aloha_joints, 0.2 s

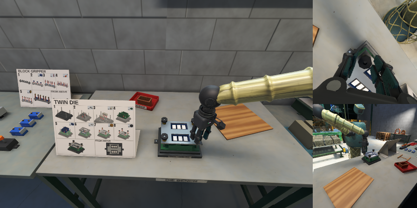R joints 132 50 44 131 -77 -65 39, 551 -213 136, 0 0 -100, -48 88 0, 45. Torso joints 638. Base. Camera 136 -2 659, 79 -1 -62, -1 -100 0
[2.305, 0.873, 0.760, 2.288, -1.346, -1.138, 0.673, 0.40, 0.638, 0.000, 0.000, 0.000]

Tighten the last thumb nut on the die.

[2.279, 0.889, 0.793, 2.288, -1.359, -1.162, 0.230, 0.40, 0.638, 0.000, 0.000, 0.000]
